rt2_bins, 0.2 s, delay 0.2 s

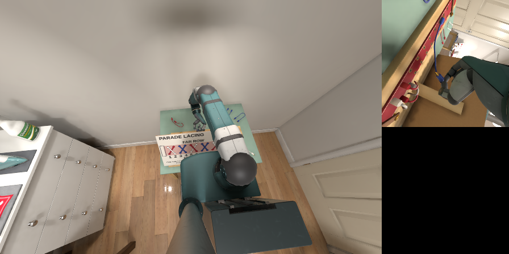R 389 80 107, -77 46 -44, -52 -85 3, 0, tips 17 38 107, 19 52 108, 7 45 63. Base. Head -6 63. Camera 3 167 965, 45 -4 -89, -10 -100 0

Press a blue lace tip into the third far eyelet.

0 128 129 122 129 128 128 255 128 128 128 128 128 128 128 128 128 128 128 128 128 128
